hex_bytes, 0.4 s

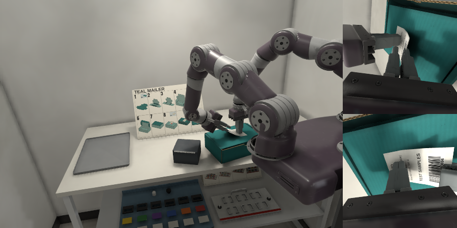R 295 562 986, 1 100 -1, -95 1 -32, 0. L 226 527 963, 78 57 27, -53 82 -19, 9. Base. Camera 659, -4 41 91, 100 9 0

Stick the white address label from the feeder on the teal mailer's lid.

80581888D800800800F3180B7FB7F3800800800E59800800800
